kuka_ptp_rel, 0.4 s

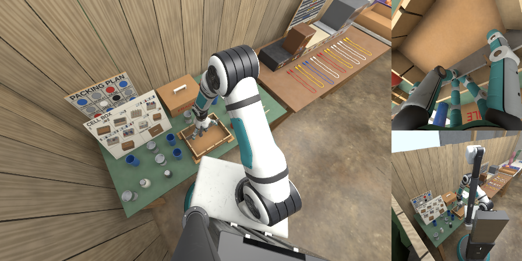R joints -38 51 111 -18 19 8, 438 261 77, 5 -9 -99, 70 72 -2, 0, tips 0 -5 143, 89 -29 145, 5 2 143, -6 2 143, -89 -29 145. Torso joints 861. Base. Camera 2 204 965, 41 10 -90, 24 -97 0

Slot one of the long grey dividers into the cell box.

PTP_REL {A1 0.15, A2 1.39, A3 -0.63, A4 -0.72, A5 -0.74, A6 0.61}
GRIP(16.8)
